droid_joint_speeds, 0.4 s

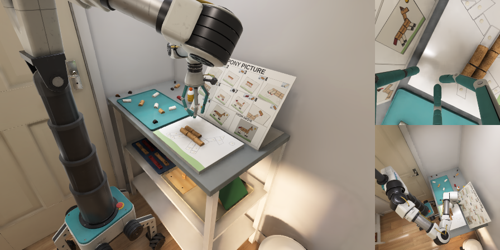R joints 50 61 -83 120 59 -76 -108, 434 -271 58, 1 0 -100, -98 17 -1, 32, tips 0 -46 199, 9 5 199, -9 5 199. Torso joints 546. Base. Camera -180 -805 532, 61 57 -55, 68 -73 0

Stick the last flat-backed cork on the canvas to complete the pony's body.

[0.09, -0.58, 0.05, -0.11, -0.12, -0.26, 1.01, 0.81, 0.000, 0.000, 0.000, 0.000, 0.000, 0.000, 0.000, 0.000, 0.000, 0.000, 0.000, 0.000, 0.000]
